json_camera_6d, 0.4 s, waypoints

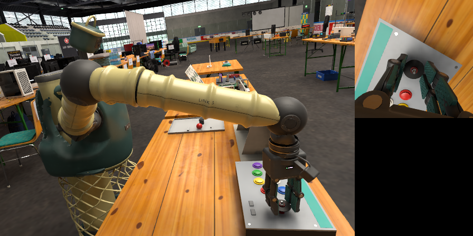R 266 212 560, 13 93 34, -99 14 0, 38. Base. Camera 515, -13 -93 -34
{"arm": {"position": [0.266, 0.212, 0.560], "rotation": [0.053, 0.333, -0.942, -0.989, 0.145, -0.004], "gripper": 0.038}, "base": [0.000, 0.000, 0.000]}

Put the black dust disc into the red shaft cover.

{"arm": {"position": [0.266, 0.219, 0.563], "rotation": [0.048, 0.333, -0.942, -0.990, 0.144, 0.001], "gripper": 0.000}, "base": [0.000, 0.000, 0.000]}
